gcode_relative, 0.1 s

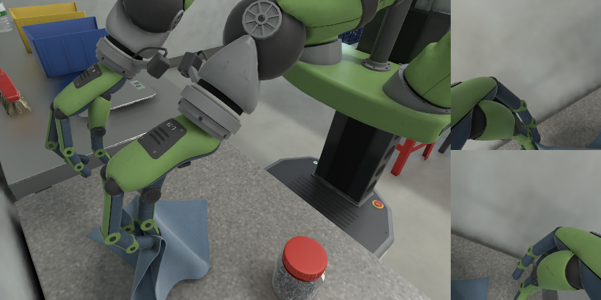R 823 -29 921, 6 0 -100, 98 -20 6, 18, tips 14 31 146, 28 65 150, 3 63 143. L 833 158 943, 17 0 -99, -99 1 -17, 0, tips 14 -32 146, 25 -42 143, 6 -43 144. Camera 897 365 1238, -51 -58 -64, -78 63 4

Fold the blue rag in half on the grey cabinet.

T1 G91 G1 X-5.8 Y5.4 Z-6.3 A0.3 B1.5 C-3.2 S20.9
T1 M100 (thumb) 0.2 0.4 1.5
T1 M100 (index) -0.6 -0.3 -1.0
T1 M100 (middle) 1.6 0.5 0.1
T2 G91 G1 X-0.4 Y0.7 Z0.6 A0.0 B0.0 C-0.9 S0.0
